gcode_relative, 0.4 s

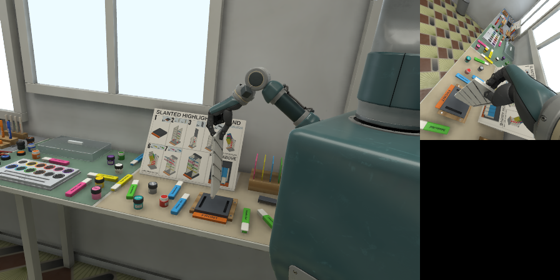R 557 -310 272, 1 -3 -100, 88 48 0, 1, tips 15 38 124, 24 54 125, 6 53 125, -10 43 56, -22 42 51. Base. Camera 0 347 542, 63 -71 -32, -72 -69 8

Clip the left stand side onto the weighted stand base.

G91 G1 X16.3 Y26.2 Z-20.9 A-0.7 B-1.2 C0.7 S0.0
M100 (base) -0.1 -0.1 0.0
